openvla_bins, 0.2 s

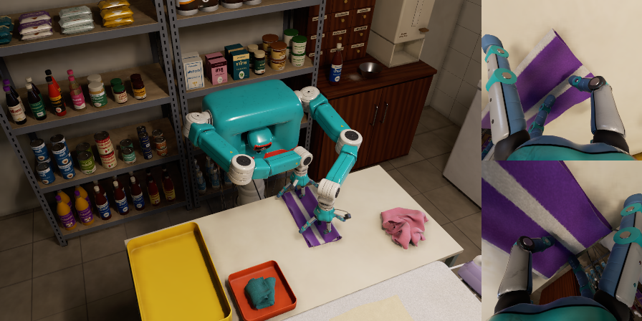R 261 147 1821, 2 76 64, -30 -61 73, 34, tips 0 -23 123, 96 0 108, 0 24 123, -96 0 109. L 331 271 1623, 3 76 64, 30 61 -73, 33, tips 0 23 124, 95 0 110, 0 -24 123, -96 0 108. Base. Camera 1307, -2 -76 -64

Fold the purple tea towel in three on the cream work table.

129 130 129 129 128 128 68 128 128 128 128 128 128 128 128 128 128 128 128 128 128 128 128 128 128 68 128 128 128 128 128 128 128 128 128 128 128 128 128 128 128
